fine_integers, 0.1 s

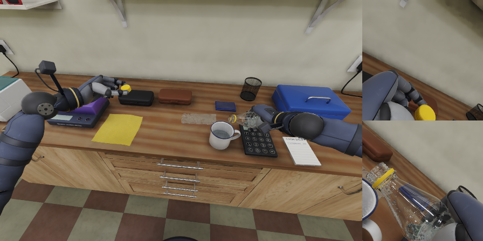R 582 -216 906, 27 17 -95, 91 28 31, 14, tips 17 22 122, 17 56 122, 4 46 124, -12 52 120, -28 65 109. L 546 243 1064, 30 -90 -31, -95 -31 0, 14, tips 15 -26 124, 15 -65 125, 6 -45 63, -10 -43 56, -22 -41 51. Camera 130 8 1367, 69 7 -72, 11 -99 0
58151,-21582,90585,17586,24172,4539,1407,1740,2175,12217,1723,5566,12193,443,4600,12428,-1152,5229,11996,-2785,6507,10889,54593,24271,106412,17026,-12352,12389,1423,1479,-2564,12415,1494,-6487,12515,647,-4486,6278,-988,-4288,5583,-2176,-4135,5100

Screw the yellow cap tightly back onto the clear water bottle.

58169,-21519,90670,17583,24171,4520,55,1938,6122,10776,1998,3709,11499,523,3418,11820,-1185,5180,11948,-2768,6429,10872,54572,24289,106418,17024,-12351,12393,15,1627,-4734,11738,1800,-4466,11810,641,-4441,6306,-1002,-4230,5597,-2137,-4135,5101
